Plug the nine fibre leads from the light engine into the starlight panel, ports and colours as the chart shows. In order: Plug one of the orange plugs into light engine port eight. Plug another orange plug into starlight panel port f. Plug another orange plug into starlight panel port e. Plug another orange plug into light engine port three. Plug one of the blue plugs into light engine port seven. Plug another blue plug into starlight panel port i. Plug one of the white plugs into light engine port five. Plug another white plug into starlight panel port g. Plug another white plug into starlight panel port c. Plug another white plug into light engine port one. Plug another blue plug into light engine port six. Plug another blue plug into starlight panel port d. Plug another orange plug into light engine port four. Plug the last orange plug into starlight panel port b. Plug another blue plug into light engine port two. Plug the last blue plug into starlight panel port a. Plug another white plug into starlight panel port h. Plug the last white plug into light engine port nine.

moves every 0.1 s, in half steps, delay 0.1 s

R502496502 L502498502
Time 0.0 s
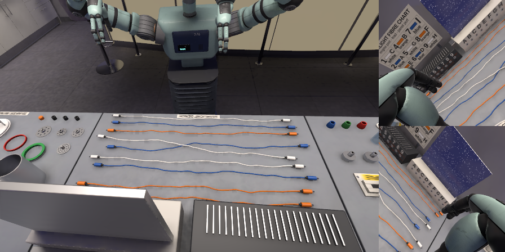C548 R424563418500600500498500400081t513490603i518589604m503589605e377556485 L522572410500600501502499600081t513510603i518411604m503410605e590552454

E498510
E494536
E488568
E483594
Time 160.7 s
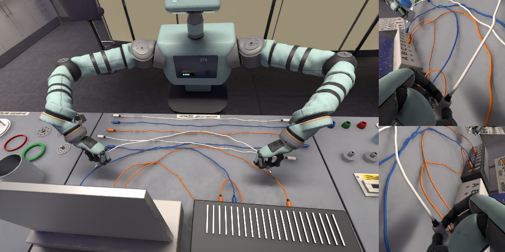C548 R415636331487595471597506475002t515528590i515549591m505537553e375596416 L552636321506595470600494503003t515473590i515452591m505463553e617591390

R506518461495486494500 L480518458494514505500
R505516465496488496500 L482518462496512504500
R505516467496490498500 L485516467496510504500
R505514469496492498500 L487514471496508504500
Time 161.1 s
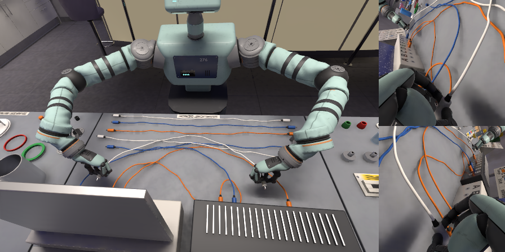C548 R416641322493594467599502485002t515528590i515549591m505537553e379602408 L547641312500595467600498493003t515473590i515452591m505463553e611597383

R503512472496494498500 L489514473496506502500e472514477
R503512474498494498500 L491514475498504502500
R502514476498496498500 L492512477498504502500
R500514478498498500500 L492512481
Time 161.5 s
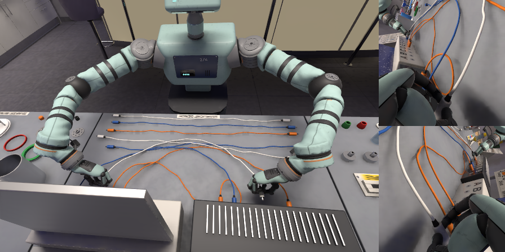C548 R417645315497594466599500490002t515528590i515549591m505537553e384606402 L545645305496594467599500489003t515473590i515452591m505463553e605601378

R498510480498498500500t501508497i502491495 L494510484498502500500
R499502490t500505498i501494497 L497504492t500493497i501507496
Rt500504499i500495498 Lt500496499i501505498
hold
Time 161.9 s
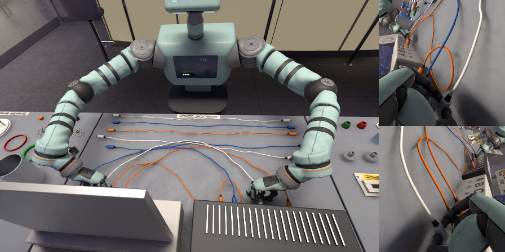C548 R417646312497594465600500491003t515528590i515549592m505537553e386607399 L544647303496594466599500488003t515473590i515452591m505463553e603602377

Ri501495497
R500498502 Lt500494498i501506497
L502496500502502500500t500493497i501507496
L502494500506504499500
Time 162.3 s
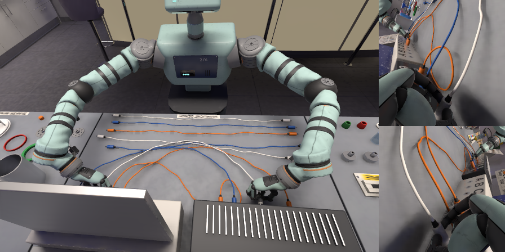C548 R417646312497594465600500491003t515527591i515549591m505537553e387607399 L544647303496594467599500487003t515473591i515452592m505463553e603602376

L500494498508504499500
L500494496508502497500t501493497
L500494496
L500496498502500500500
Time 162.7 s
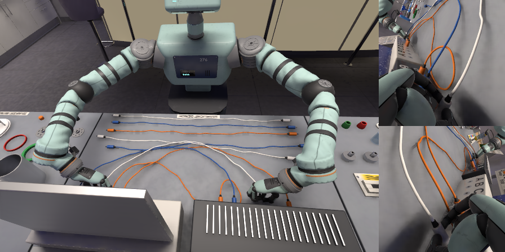C548 R417646312497594465600500491003t515527591i515549591m505537553e386607399 L544646302496596472599500485003t515473591i515452592m505463553e599602374

L502496498
L502496498
L500498498
L500498498
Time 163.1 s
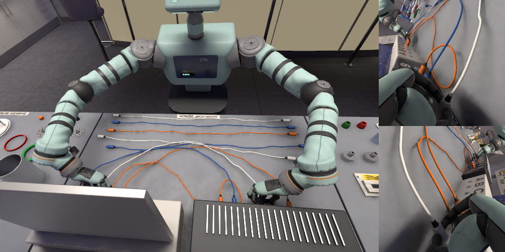C548 R417646312497594465600500491003t515527591i515549591m505537553e386607399 L544646301496596472599500485003t515473591i515452592m505463553e598602373

L500496498
L500496498t500491496i502508495
Lt500490495i502510494
L502498500t500488495i502511494
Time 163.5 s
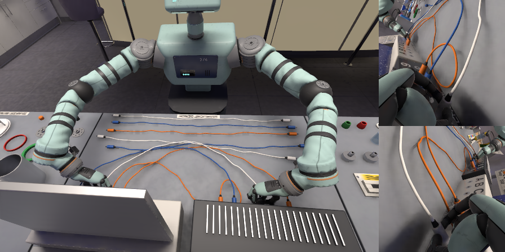C548 R417646312497594465600500491003t515527591i515549591m505537553e387607399 L544646300496596472599500485003t516473590i516452591m505463553e597602373

Lt500487494i502512493
Lt501486493i503513492
Lt501486493i502514491
hold
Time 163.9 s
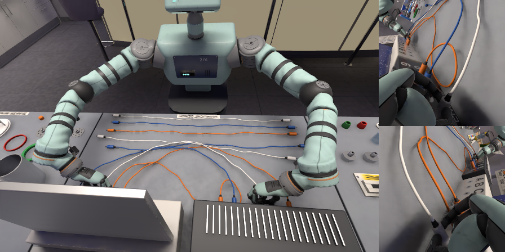C548 R417646312497594465600500491003t515527591i515549591m505537553e387607399 L544646300496596472599500485002t515472590i515452591m505463553e597602373

L498498500
hold
L498498500
L498498498
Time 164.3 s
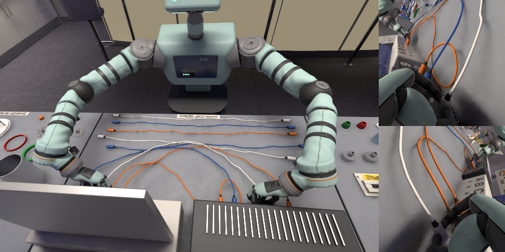C548 R417646312497594465600500491003t515527591i515549591m505537553e387607399 L544646300496596472599500485002t516472590i515452591m505463553e597602373

L500498496
hold
L500498496
L499498494
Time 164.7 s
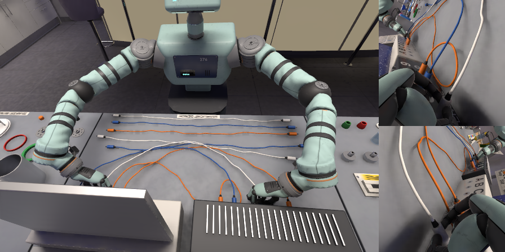C548 R417646312497594465600500491003t515527591i515549591m505537553e387607399 L544646299496596472599500485002t517472590i515452591m505463553e596602372

L501496494
L501496494
L499498492
hold
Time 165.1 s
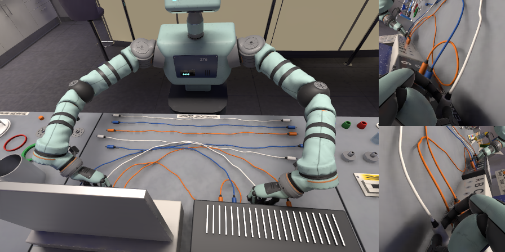C548 R417646312497594465600500491003t515527591i515549591m505537553e387607399 L544646299496596472599500485002t517472590i515452591m505463553e595602372

L501498494
L501498494
L499496494
L499498492
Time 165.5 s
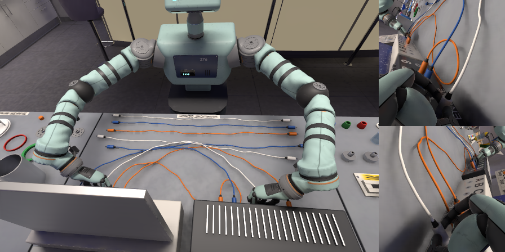C548 R417646312497594465600500491003t515527591i515549591m505537553e387607399 L544646298496596472599500485002t517472590i515452591m505463553e594603371

L499498492
Lt497486493
hold
R500498500
Rt501506497i501496498
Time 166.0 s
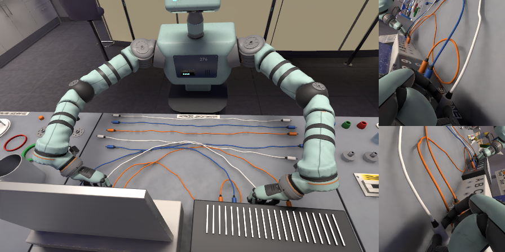C548 R417646312497594465600500491003t515527591i515549591m505537553e387607399 L544646298496596472599500485002t518472590i515452591m505463553e594603371

L500498500
L501498506
L501498508
L499496510
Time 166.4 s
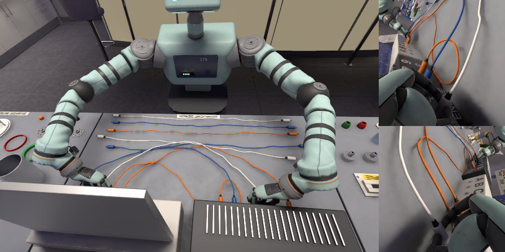C548 R417646312497594465600500491003t515528590i516549591m505537553e387607399 L544646298496596472599500485002t516472590i515452591m505463553e596602372

L499496510
hold
L499496508
hold
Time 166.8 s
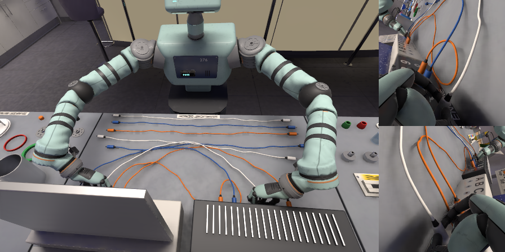C548 R417646312497594465600500491003t515528590i516549592m505537553e386607399 L544646299496596472599500485002t514472590i515452591m505463553e597602372

hold
hold
hold
R500496502502498500500t500506498i501494497
R502496502506494499500t500507497
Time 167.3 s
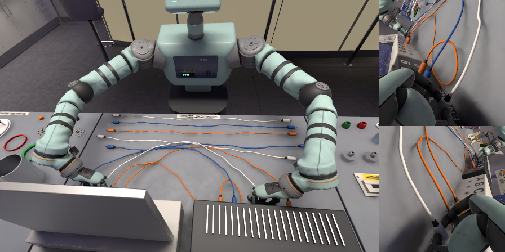C548 R417646312497594465600500491003t515528590i516549592m505537553e387607399 L544646299496596472599500485002t514472590i515452591m505463553e597602372

R502496500508492499500i501493496
R504496496510494499500
R504496496508496501500
R502496498
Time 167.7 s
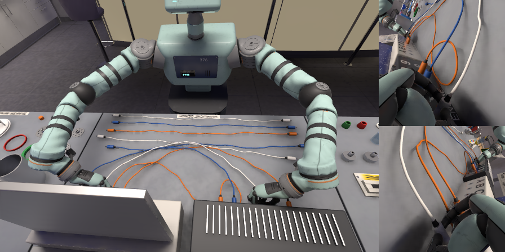C548 R417646311499596472600500496003t515528590i515549591m505537553e391606394 L544646299496596472599500485002t514472590i515452591m505463553e597602372

R500496500
R500496500
R500496500t501508497
R500496500t500507497i501493497
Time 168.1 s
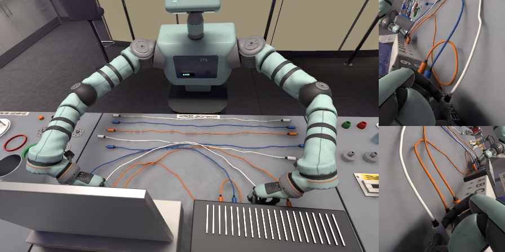C548 R417646310499596472600500496003t515528590i515549591m505537553e392606393 L544646299496596472599500485002t514472590i515452591m505463553e597602372

R500496500t500509496i502492496
R502496498t500510495i502490495
Rt500512495i502489494
R500496500t500513494i502488493
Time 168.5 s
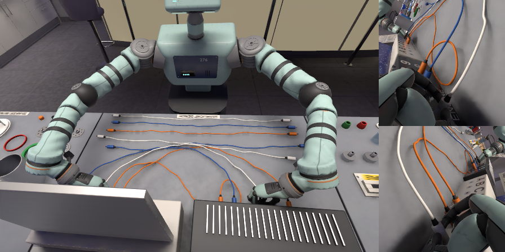C548 R417646309498596472600500496002t516528590i516549591m505537553e393606392 L544646299496596472599500485002t514472590i515452591m505463553e597602372

Rt500514493i502487492
R500496502t500515492
Ri503486492
Lt502486493i503514490
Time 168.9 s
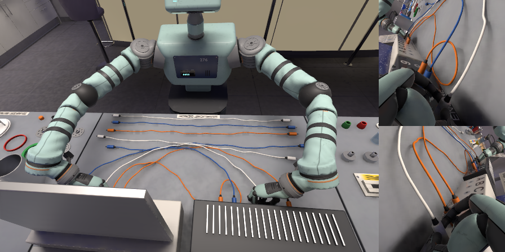C548 R417646309498596472600501496002t516528590i517549591m505537553e393606392 L544646299496596472599500485002t514472590i515452591m505463553e597602372

R500496504
R498498502
R498498500
R500496498
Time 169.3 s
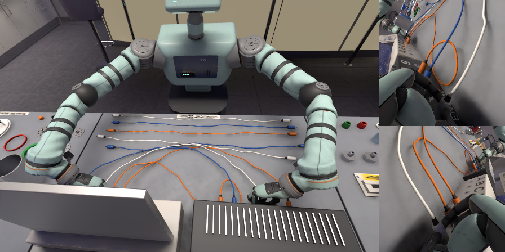C548 R417646309498596472600501496002t516529590i515549591m505537553e394606392 L544646299496596472599500486002t514472590i516452591m505463553e597602372

R500496498
R500498498
R500498496
hold
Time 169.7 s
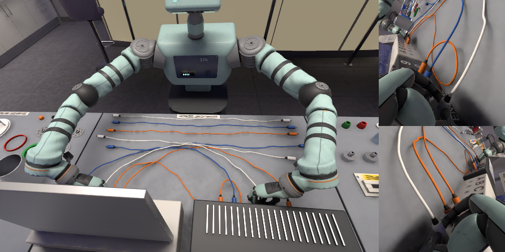C548 R417646308498596472600501496002t517529590i515549591m505537553e395606391 L544646299496596472599500485002t514472590i516452591m505463553e596602372

R500498496
R499498494
Rt498514493i503486491
R499498494
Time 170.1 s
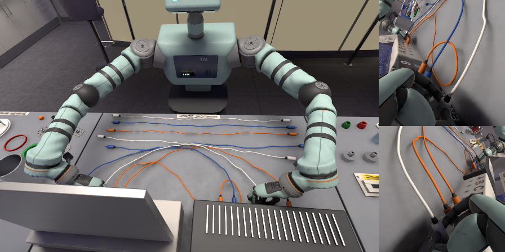C548 R417646308498596472600501496002t517529590i515549591m505537553e395606391 L544646299496596472599500486002t514472590i516452591m505463553e596602372

R499498494
R500498496
R500498496
hold
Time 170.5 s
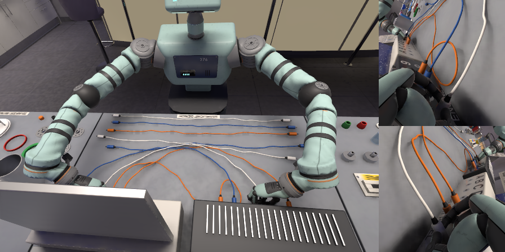C548 R417646307498596472600501496002t517529590i516548591m505537553e396606390 L544646299496596472599500486002t514472590i516452591m505463553e596602372

hold
R502498502
R503498508
R503498510
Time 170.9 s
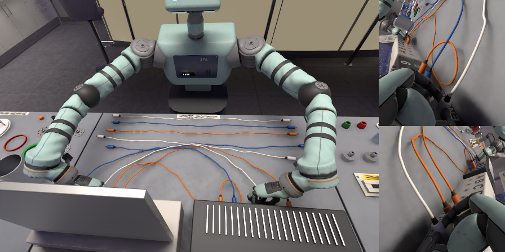C548 R417646307498596472600501496002t516528590i516548591m505537553e395606391 L544646299496596472599500485002t514472590i516452591m505463553e596602372

R503498510
R503498510 Lt503486494i503514491
R503496510
R503496510
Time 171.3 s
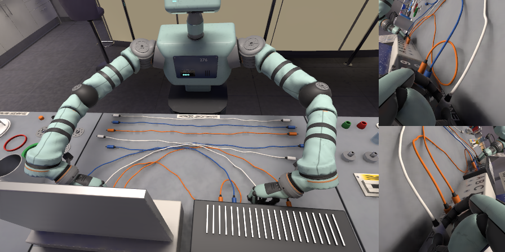C548 R417647308498596472600501496002t514528590i515548591m505537553e394606392 L544647299496596472599500485002t515472590i515452591m505463553e597602373

hold
hold
hold
hold
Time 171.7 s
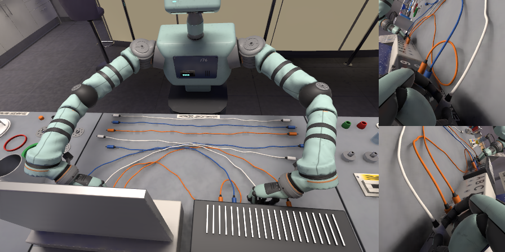C548 R416647308498596472600500496002t514528590i515548591m505537553e394606392 L544647299496596472599500485002t516472590i515452591m505463553e597602373

R503494506
hold
R503496506
hold
